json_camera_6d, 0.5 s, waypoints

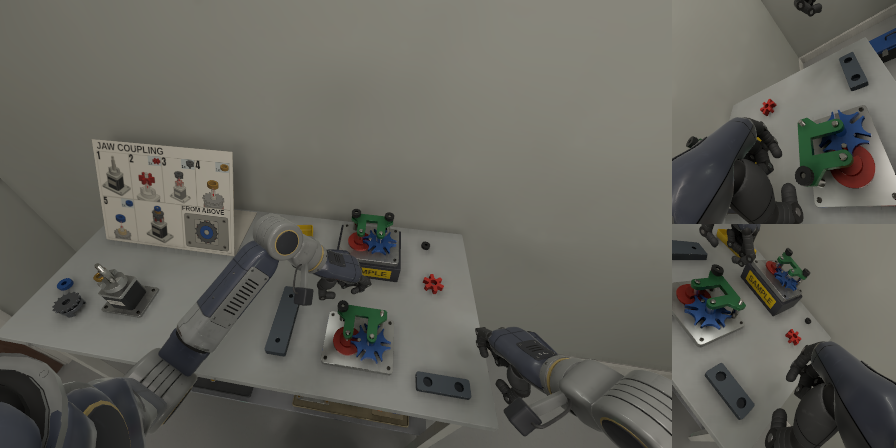R 271 256 507, 0 70 72, -18 -71 68, 21, tips 16 21 107, 17 72 108, 6 44 74, -10 40 66, -21 39 60. L 16 159 645, 0 70 72, -98 15 -14, 20, tips 17 -22 106, 17 -72 108, 6 -44 74, -10 -40 66, -21 -39 59. Base. Camera 685, 0 -70 -72
{"right": {"position": [0.271, 0.256, 0.507], "rotation": [-0.983, 0.131, -0.130, -0.185, -0.706, 0.683], "gripper": 0.021, "thumb": [0.016, 0.021, 0.107], "index": [0.017, 0.072, 0.108], "middle": [0.006, 0.044, 0.074], "ring": [-0.010, 0.040, 0.066], "little": [-0.021, 0.039, 0.060]}, "left": {"position": [0.016, 0.159, 0.645], "rotation": [0.207, 0.701, -0.682, -0.978, 0.150, -0.143], "gripper": 0.020, "thumb": [0.017, -0.022, 0.106], "index": [0.017, -0.072, 0.108], "middle": [0.006, -0.044, 0.074], "ring": [-0.010, -0.040, 0.066], "little": [-0.021, -0.039, 0.059]}, "base": [0.000, 0.000, 0.000]}

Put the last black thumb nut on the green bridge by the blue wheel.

{"right": {"position": [0.272, 0.174, 0.615], "rotation": [-0.987, 0.120, -0.111, -0.163, -0.710, 0.685], "gripper": 0.026, "thumb": [0.016, 0.018, 0.107], "index": [0.017, 0.076, 0.108], "middle": [0.006, 0.043, 0.074], "ring": [-0.010, 0.040, 0.066], "little": [-0.021, 0.039, 0.060]}, "left": {"position": [-0.086, 0.169, 0.588], "rotation": [0.609, 0.567, -0.555, -0.793, 0.438, -0.422], "gripper": 0.021, "thumb": [0.017, -0.022, 0.107], "index": [0.017, -0.071, 0.108], "middle": [0.006, -0.043, 0.073], "ring": [-0.010, -0.040, 0.066], "little": [-0.021, -0.039, 0.059]}, "base": [0.000, 0.000, 0.000]}
